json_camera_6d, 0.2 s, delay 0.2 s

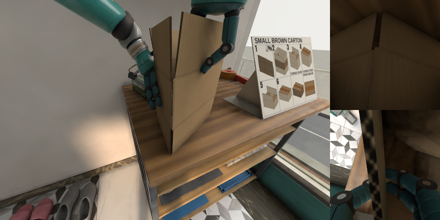R 80 -97 248, -6 81 58, -74 -43 52, 0, tips 0 -7 145, 12 6 146, -12 7 146. L 11 -54 385, 56 77 29, 28 -50 82, 126, tips 0 96 132, 12 -103 128, -12 -104 128. Base. Head -3 32. Camera 256, 0 -85 -53
{"right": {"position": [0.080, -0.097, 0.248], "rotation": [-0.672, 0.395, -0.627, -0.738, -0.426, 0.522], "gripper": 0.000, "thumb": [0.000, -0.007, 0.145], "index": [0.012, 0.006, 0.146], "middle": [-0.012, 0.007, 0.146]}, "left": {"position": [0.011, -0.054, 0.385], "rotation": [-0.777, 0.383, 0.499, 0.277, -0.504, 0.818], "gripper": 0.126, "thumb": [0.000, 0.096, 0.132], "index": [0.012, -0.103, 0.128], "middle": [-0.012, -0.104, 0.128]}, "base": [0.000, 0.000, 0.000], "head": [-0.052, 0.558]}

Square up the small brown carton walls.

{"right": {"position": [0.078, -0.096, 0.246], "rotation": [-0.673, 0.394, -0.626, -0.737, -0.427, 0.524], "gripper": 0.000, "thumb": [0.000, 0.018, 0.129], "index": [0.012, -0.014, 0.135], "middle": [-0.012, -0.011, 0.137]}, "left": {"position": [0.029, -0.050, 0.385], "rotation": [-0.791, 0.301, 0.533, 0.347, -0.496, 0.796], "gripper": 0.126, "thumb": [0.000, 0.095, 0.132], "index": [0.012, -0.103, 0.129], "middle": [-0.012, -0.104, 0.128]}, "base": [0.000, 0.000, 0.000], "head": [-0.052, 0.558]}
